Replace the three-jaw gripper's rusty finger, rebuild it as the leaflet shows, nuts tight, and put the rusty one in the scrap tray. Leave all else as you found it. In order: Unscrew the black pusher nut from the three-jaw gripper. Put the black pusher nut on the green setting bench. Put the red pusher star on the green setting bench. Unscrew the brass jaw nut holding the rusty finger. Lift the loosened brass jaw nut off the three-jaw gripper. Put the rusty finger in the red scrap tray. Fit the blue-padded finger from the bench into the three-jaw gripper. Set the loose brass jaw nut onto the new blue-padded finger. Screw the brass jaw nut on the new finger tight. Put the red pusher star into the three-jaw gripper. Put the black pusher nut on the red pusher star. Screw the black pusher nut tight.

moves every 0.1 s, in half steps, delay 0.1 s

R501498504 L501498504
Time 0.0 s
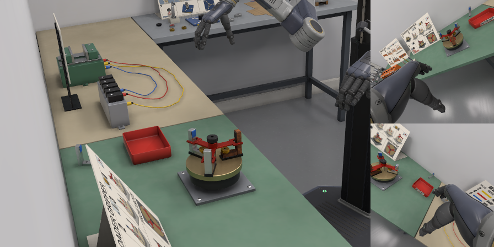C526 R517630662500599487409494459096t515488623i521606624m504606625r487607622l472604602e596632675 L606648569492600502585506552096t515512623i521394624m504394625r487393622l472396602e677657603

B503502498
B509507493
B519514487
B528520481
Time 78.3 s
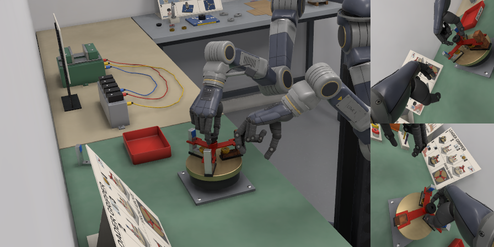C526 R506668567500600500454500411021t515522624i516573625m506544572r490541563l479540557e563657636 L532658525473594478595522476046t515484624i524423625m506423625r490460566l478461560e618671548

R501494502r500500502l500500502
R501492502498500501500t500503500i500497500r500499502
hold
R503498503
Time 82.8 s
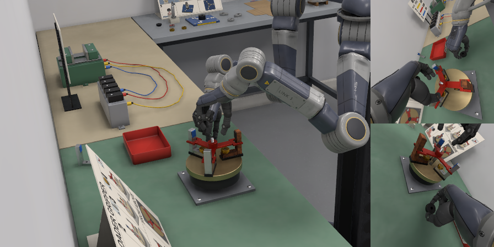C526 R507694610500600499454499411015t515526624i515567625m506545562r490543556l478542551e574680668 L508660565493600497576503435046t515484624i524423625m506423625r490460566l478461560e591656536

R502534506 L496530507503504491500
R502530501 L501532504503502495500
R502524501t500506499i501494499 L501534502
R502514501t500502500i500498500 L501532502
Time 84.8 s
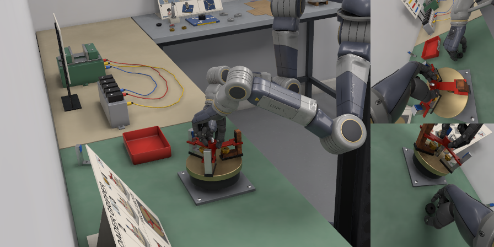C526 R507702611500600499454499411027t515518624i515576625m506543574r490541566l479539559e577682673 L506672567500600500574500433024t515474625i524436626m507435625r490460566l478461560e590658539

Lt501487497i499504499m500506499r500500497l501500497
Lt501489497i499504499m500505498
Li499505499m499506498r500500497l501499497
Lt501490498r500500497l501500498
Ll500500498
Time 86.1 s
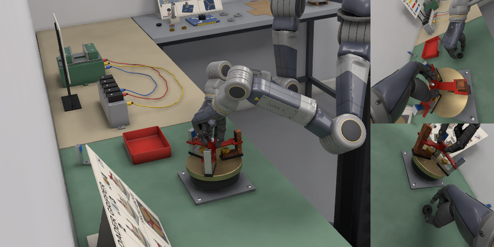C526 R507697611500600499455499411019t515523624i516570625m506543573r490540565l478539558e575681671 L506672567500600500574500433022t515473624i524436625m506436626r490459557l478459552e590658538

R505462490488482510500t500503500i500497499m500501500 L501462502
R507458483487476512500t500499500i500502500m500500501 L501456502
R508456477486470515500 L502454501
R509458474488468514500t500499500 L502456501t501490498i499505499m500506498r499499499
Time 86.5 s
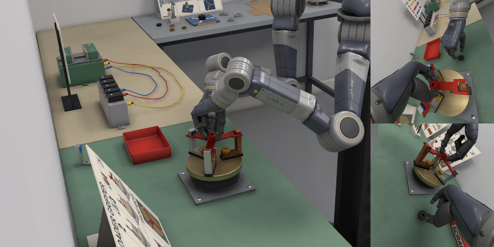C526 R508689608493599491467489406018t515523624i516569625m506544574r490540566l478539559e575680669 L506665567500600500574500433022t515473624i524436625m506436626r490458557l478458551e587655537

R509458474490468514500 L504456499t501489497i499505498
R508460472492466515500 L511460488t501488497m500506497
R508460472494466514500 L522466470i499505498e511482480
R510460470498466513500 L538476445e528488477
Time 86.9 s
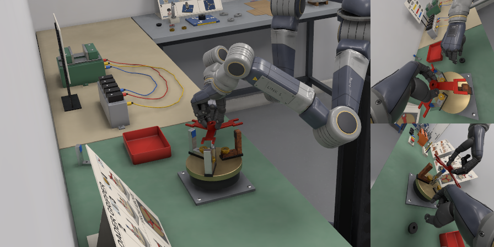C526 R509680601486597481493479402020t515522624i516571626m506543575r490540566l478539559e571678665 L507656565500600500574500432021t515472624i524437625m506436626r490457556l478458551e585650534

R509462468500466513500 L549486427m500506498e542498479
R509462466503464510500 L555500419e550506485
R509464466505464509500 L556512416e552510491
R507464467507466508500 L554526417e553514496
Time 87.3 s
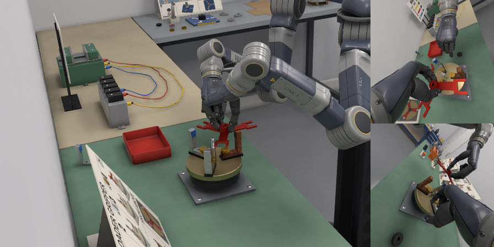C526 R511671594483596476521480404020t515522624i516571626m506543575r490540566l478539559e564674657 L517653550500600500574500433021t515472624i524437625m506436625r489457556l478458551e593650530

R509466466510466505500 L551538422e550518499
R508466464513464502500 L549552429e546522507
R507466462513466500500 L545564434e543524512
R509466460514466498500 L538574445
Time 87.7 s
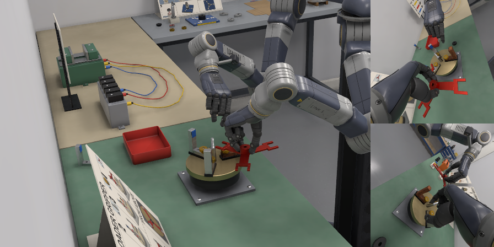C526 R512664586485597479546488412020t515522624i516571626m506543575r490540566l478539559e555665648 L528662532500600500574500433021t515472624i524437625m506436625r489457556l478458551e605654530

R509470460516468497500 L532584455
R508474456517468495500 L523590466
R508482456517470493500 L516592476
R507496462515474493500 L511582488
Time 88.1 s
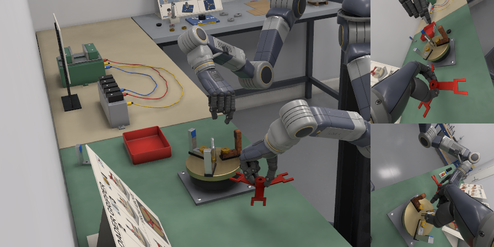C526 R514658576492599488567497426020t515522624i516571626m506543575r490540566l478539559e546650639 L535680522500600501574500433021t515472624i524437625m506436625r489457556l478458551e612660535

R508510470512480492500 L507568496
R506522484510486493500 L504550501e507510510
R503528495509490495500 L503538503
R502534499503494497500 L501528504
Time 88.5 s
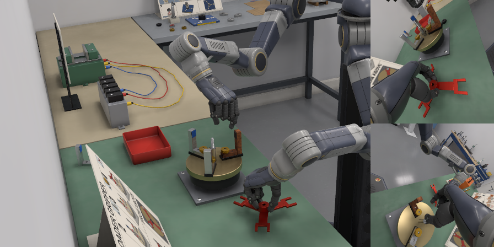C526 R515660570499600498578500437020t515522624i516571626m506543575r490540566l478539559e541638634 L536696519500600500574500432021t515472624i524437625m506436625r489457556l478458551e614665540

R501536502 L501524504t500491498i499504499m500505498
R501540504 L501514504t500497500i500501500m500502500
R501540504 Lt500501500i500499500m500499500
R503540503 Lt500502500i500498500m500497500
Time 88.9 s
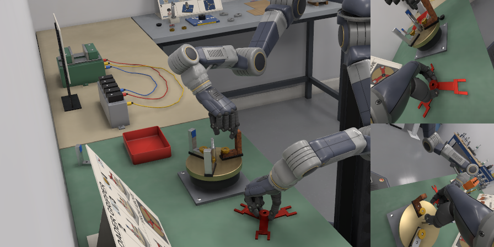C526 R515668569500600500579500439020t515522624i516571626m506543575r490540566l478539559e541639635 L536702520500600500574500432022t515473625i524436625m506436625r489457556l478458551e614666541

R501538502 Lt500503500i500496500m500496500
R501536504 Lt500504500i500495500m500495500
R501532504 L501496502i500495500m500495500r500501502l500501501
R503518503 L501484502t500506499i500490500m500490500r501503503l501503503
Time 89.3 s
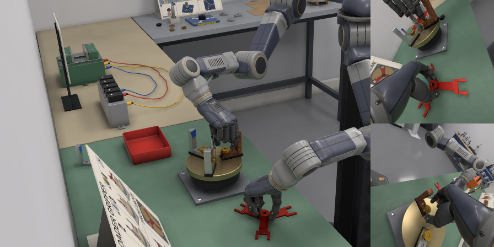C526 R515676569500600500579500439020t515522624i516571626m506543575r490540566l478539559e542642636 L536702520500600500574500433027t515476625i524434625m506433625r489457556l478458551e614666541

L501468502t500504500i500493500m500493500r500502506l500501503
L501460504i500496500m500496500l501501506
L501460504499498502500r500500503
L500456506495492506500m500501500r500500502l501501504
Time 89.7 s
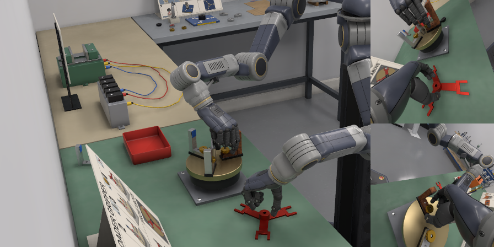C526 R515679569500600500579500439020t515522624i516571626m506543575r490540566l478539559e542643637 L536696520500600500574500432042t515481625i524424625m506424625r490460561l478460555e614665540

L500452508493486511500r500500502
L499446511490480514500r500500502
L498442513488474516500r500500502
L496440514491472519500r500500502e517514520
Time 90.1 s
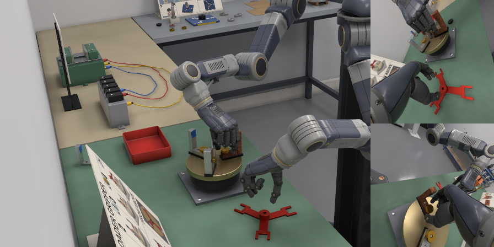C526 R515679569500600500579500439020t515522624i516571626m506543575r490540566l478539559e542643637 L535686520493600494580502440042t515482625i524424625m506425625r490460564l479461559e616667542

L496440514491472519500
L495440512493472519500
L495438512493472519500
L496438514495474518500
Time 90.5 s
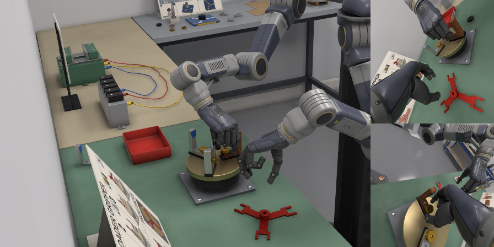C526 R515679569500600500579500439020t515522624i516571626m506543575r490540566l478539559e542643637 L534673522481597485590511458042t515482625i524424625m506425625r490460566l479461559e619670547

L496440514496478516500
L495452512500484513500
L496464507500488508500
L499480504499494504500
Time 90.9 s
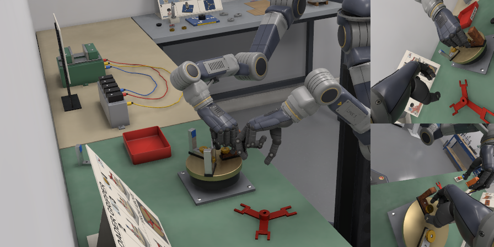C526 R515679569500600500579500439020t515522624i516571626m506543575r490540566l478539559e542643637 L532661524473594479594521473042t515482625i524424625m506425625r490460566l479461559e619671549

hold
L501498504
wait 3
Rt500505500i499495500
hold
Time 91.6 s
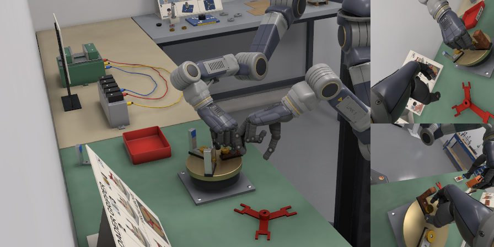C526 R515679569500600500579500439020t515522624i516571626m506543575r490540566l478539559e542643637 L532659525472593478594523476042t515482625i524424625m506425625r490460566l479461559e618671548

Ri500494500
Rt500504500i501494500
Ri501494500
Rt500499500i500494500
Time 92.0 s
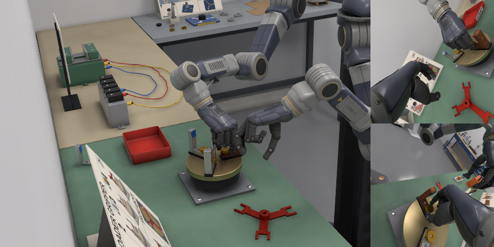C526 R515679569500600500579500439012t515527624i515565626m506543575r490540566l478539559e542643637 L532659525472593478594523476042t515482625i524424625m506425625r490460566l479461559e618671548

Rt500502500i500496499m500500499
Rt501507498i501493497m500500497r500500498l501500498
Rt501510498i501492497r500500497
Rt501511497i501491497m500500497l501501497
Rt501510498m500500497r500500497
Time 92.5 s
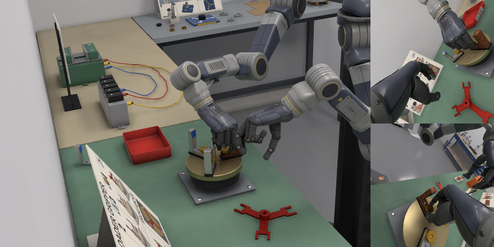C526 R515679569500600500579500439011t515527624i516562625m506543573r490540565l479539558e542643637 L532659525472593478594523476042t515482625i524424625m506425625r490460566l479461559e618671548

Rm500500497r500500497l500500498
Rt501509498m500500497l500500498
Rm500500497r500500497l500500498
hold
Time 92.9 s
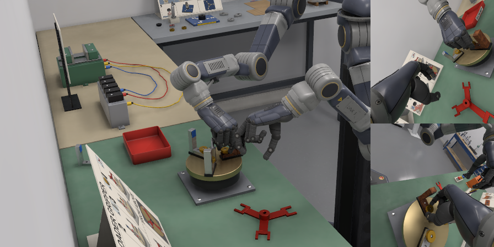C526 R515679569500600500579500439010t515528624i515563625m506544568r490540560l479540554e542643637 L532659525472593478594523476042t515482625i524424625m506425625r490460566l479461559e618671548

Rm500500497r500501497l500501498
hold
Rm500500497l500501498
Rm500501498r499501499l500501498
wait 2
Rm500501499r500501499
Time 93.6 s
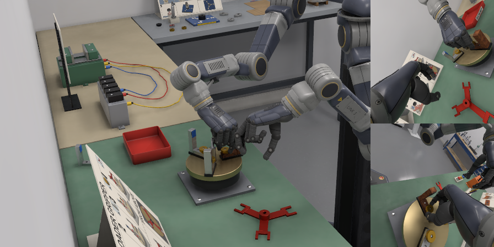C526 R515679569500600500579500439011t515528624i515563625m506545563r490542556l478542551e542643637 L532659525472593478594523476042t515482625i524424625m506425625r490460566l479461559e618671548

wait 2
Rt501504499i501496499m500499502r500499501l500500501
Rt500496500i500504500m500499503r500499502l500499502
Rt500495500i500505500m500499503r500499503
Ri499504500m500500503r500500503l501499502
Rt501498500
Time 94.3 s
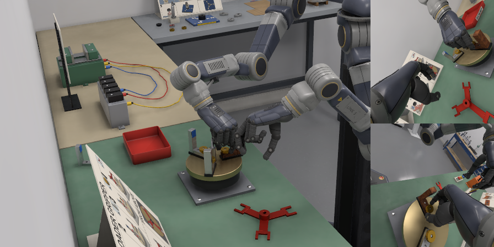C526 R515679569500600500579500439016t515524624i515566625m506544566r490541559l478541553e542643637 L532659525472593478594523476042t515482625i524424625m506425625r490460566l479461559e618671548

Rm500500502r500500502l501500502
Rt502501500i500498500
Rt501505499i501494499m500500502
Rt500510498i501489498r500500501
Rt500513498i502487498l500500501
Rt498511499
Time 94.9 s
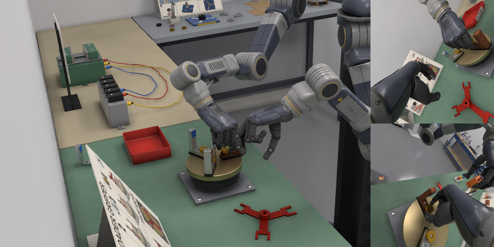C526 R515679569500600500579500439012t516527624i515564625m507544569r490541561l479541555e542643637 L532659525472593478594523476042t515482625i524424625m506425625r490460566l479461559e618671548

Rt497510498i502489497
Rt497511498i503489497m500500501r500500501
Rt496511497i504489496
Rt496512498i505488497
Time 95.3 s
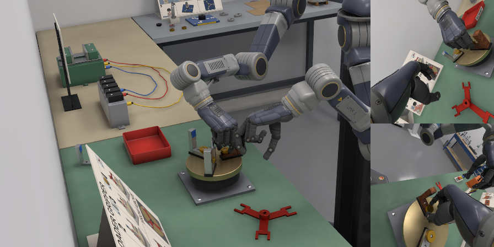C526 R515679569500600500579500439010t514528624i516562626m507544569r490541562l478541556e542643637 L532659525472593478594523476042t515482625i524424625m506425625r490460566l479461559e618671548

Rt496513498i504488497
R501500504t497514498i503487497
Rt498514498i501487496
Rt501514498
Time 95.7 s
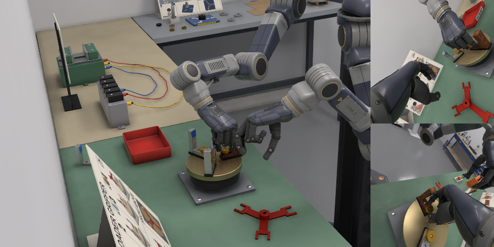C526 R515679569500600500579500439006t506531624i524560626m506544570r490541562l478541556e542643637 L532659525472593478594523476042t515482625i524424625m506425625r490460566l479461559e618671548

Rt497502500i503498500
Rt496499500i505501500
Rt496497500i504502500
Rt500495500i499505500
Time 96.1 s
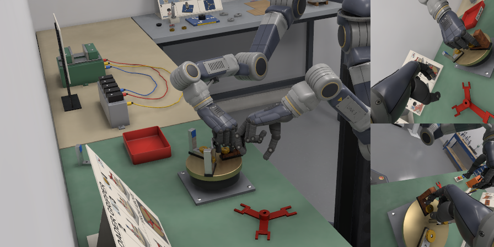C526 R515679569500600500579500439003t501534624i529558626m506544570r490541562l478541556e542643637 L532659525472593478594523476042t515482625i524424625m506425625r490460566l479461559e618671548

Rt507492500i492508500
Rt513491500i487508500
Rt515494500i487505500
Rt510500499i492499499
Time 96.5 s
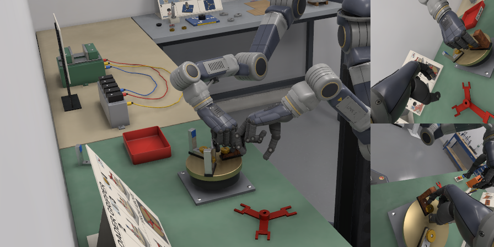C526 R515679569500600500579500439013t507527625i523565626m506544570r490541562l478541556e542643637 L532659525472593478594523476042t515482625i524424625m506425625r490460566l479461559e618671548

Rt505507499i498492499
Rt501512498i501487498
Rt498511498i502488498
Ri502489497
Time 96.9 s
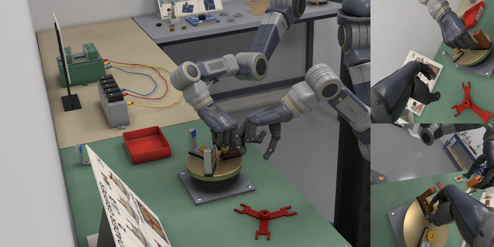C526 R515679569500600500579500439011t516528624i515563625m507544570r490541562l478541556e542643637 L532659525472593478594523476042t515482625i524424625m506425625r490460566l479461559e618671548

Rt497510498
Rt496511498i503489497
Rt496512498i505489497
Rt495513498i505488497
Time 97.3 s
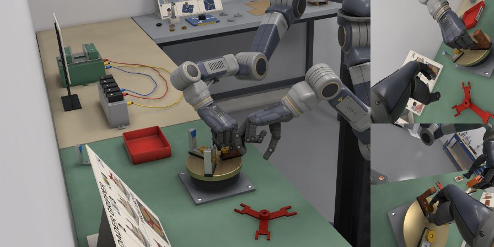C526 R515679569500600500579500439010t513529624i516562626m507544570r490541562l478541556e542643637 L532659525472593478594523476042t515482625i524424625m506425625r490460566l479461559e618671548

Rt496513498i504487497
Rt498514498i502487496
Ri501487496
Rt496503500i503497500
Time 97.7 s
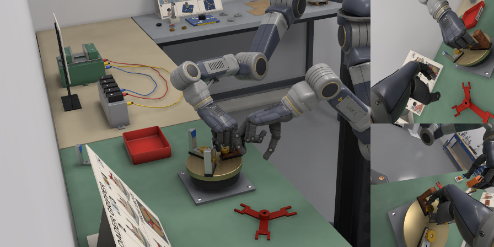C526 R515679569500600500579500439005t505532625i525559626m507544570r490541562l478541556e542643637 L532659525472593478594523476042t515482625i524424625m506425625r490460566l479461559e618671548

Rt496500500i504500500
Rt495498500i504501500
Rt498496499i501503499
Rt505493500i496507500
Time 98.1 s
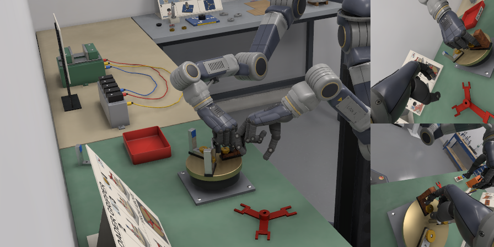C526 R515679569500600500579500439003t501533625i529558626m507544570r490541562l478541556e542643637 L532659525472594478594523476042t515482625i524424625m506425625r490460566l479461559e618671548

Rt511491500i489509500
Rt515493500i486507500
Rt512498500i490501500
Rt506504499i495495499
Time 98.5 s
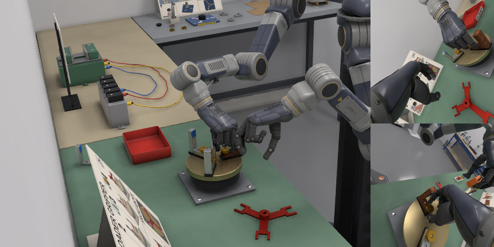C526 R515679569500600500579500439014t507526625i523566626m507544570r490541562l478541556e542643637 L532659525472593478594523476042t515482625i524424625m506425625r490460566l479461559e618671548

Rt502511498i500489498
Rt501513498i502487498
Rt498510498i502489498
Rt497510498i502489497
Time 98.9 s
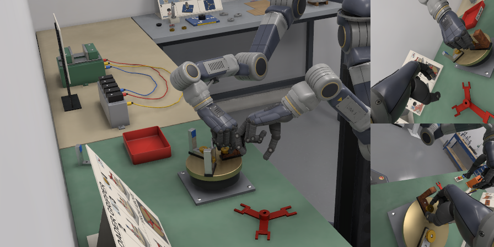C526 R515679569500600500579500439010t516528624i515563625m507544570r490541562l478541556e542643637 L532659525472593478594523476042t515482625i524424625m506425625r490460566l479461559e618671548

Rt496510497i503489496
Rt496511497i504488496
Rt495512498i504488497
Rt496513498i504487497
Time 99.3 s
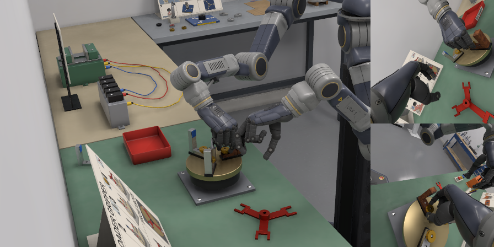C526 R515679569500600500579500439010t514528624i518563625m507544570r490541562l478541556e542643637 L532659525472593478594523476042t515482625i524424625m506425625r490460566l479461559e618671548

Rt497514498
Rt499514498i502487496
Ri500487496
Rt496502500i504498500
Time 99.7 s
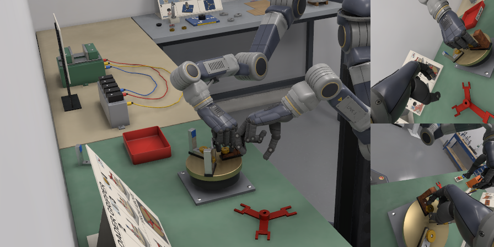C526 R515679569500600500579500439004t505532624i526559626m507544570r490541562l478541556e542643637 L532659525472593478594523476042t515482625i524424625m506425625r490460566l479461559e618671548

Rt494498500i504502500
Rt496497500
Rt502494500i498506500
Rt508491500i491508500
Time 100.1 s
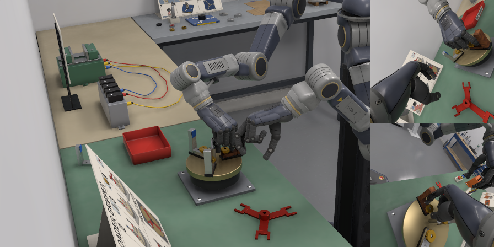C526 R515679569500600500579500439003t500533624i530558625m507544570r490541562l478541556e542643637 L532659525472594478594523476042t515482625i524424625m506425625r490460566l479461559e618671548

Rt514491500i486508500
Rt514496500i488504500
Rt509502499i494498499
Rt504509499i499491499
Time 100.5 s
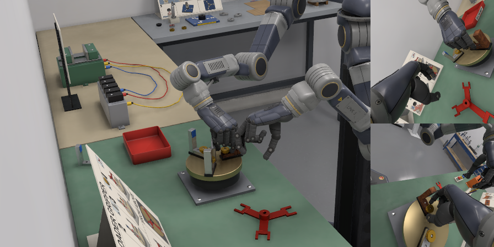C526 R515679569500600500579500439016t513524625i517567625m507544570r490541562l478541556e542643637 L532659525472593478594523476042t515482625i524424625m506425625r490460566l479461559e618671548

Rt501512498i501487498
Rt498511498i501488498
Rt497510498
Rt496510498i502489497
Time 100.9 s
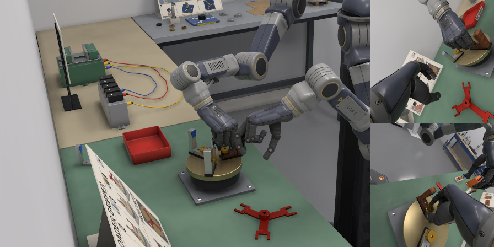C526 R515679569500600500579500439010t516528624i516563626m507544570r490541562l478541556e542643637 L532659525472593478594523476042t515482625i524424625m506425625r490460566l479461559e618671548

Rt496511497i504489496
Rt495512497i505488496
Rt495513497i505488496
Rt496514498i504487497
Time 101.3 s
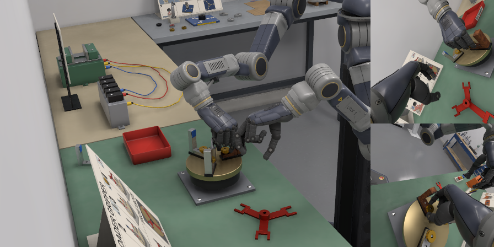C526 R515679569500600500579500439009t511529624i520562625m507544570r490541562l478541556e542643637 L532659525472593478594523476042t515482625i524424625m506425625r490460566l479461559e618671548

Rt498514499i502487497
Rt500514499i500487497
Rt496503500i502497500
Rt495500499i504500499
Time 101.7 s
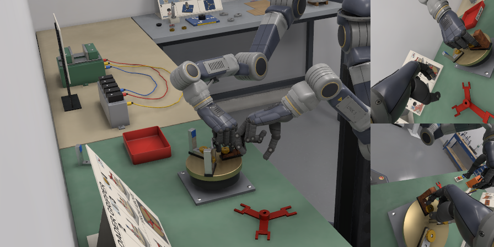C526 R515679569500600500579500439002t503534625i527558626m507544570r490541562l478541556e542643637 L532659525472593478594523476042t515482625i524424625m506425625r490460566l479461559e618671548

Rt495498499i504502499
Rt499495500i500504500
Rt506492500i494508500
Rt513490500i488508500
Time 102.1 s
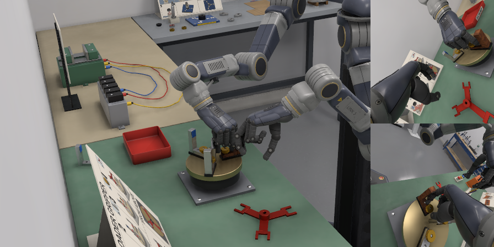C526 R515679569500600500579500439005t500532624i529560625m507544570r490541562l478541556e542643637 L532659525472594478594523476042t515482625i524424625m506425625r490460566l479461559e618671548

Rt515493500i486506500
Rt511499500i491500500
Rt505506499i497494499
Rt502512498i501488498
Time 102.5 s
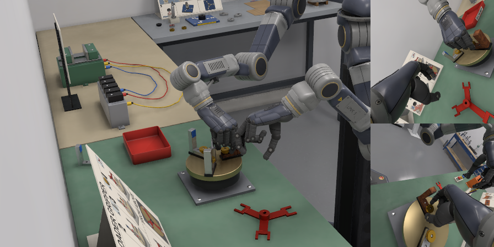C526 R515679569500600500579500439016t516525624i515566625m507544570r490541562l478541556e542643637 L532659525472593478594523476042t515482625i524424625m506425625r490460566l479461559e618671548

Rt500512498i501488498
Rt497510498i501489498
Rt497510498i502489497
Rt496511498i503489497
Rt496512497i505488496
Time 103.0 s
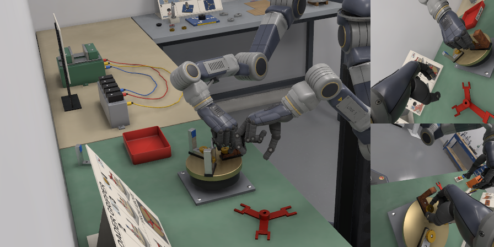C526 R515679569500600500579500439010t514528624i515563626m507544570r490541562l478541556e542643637 L532659525472593478594523476042t515482625i524424625m506425625r490460566l479461559e618671548

Rt495513497i505488496
Rt496513498i505487497
Rt498514498i503487497
Ri501487497
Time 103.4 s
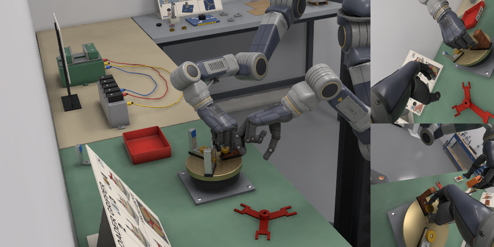C526 R515679569500600500579500439008t508530624i521561625m507544570r490541562l478541556e542643637 L532659525472594478594523476042t515482625i524424625m506425625r490460566l479461559e618671548

Rt501513498i499487496
Rt496501500i503499499
Rt495498500i505502499
Rt497496500i502503500
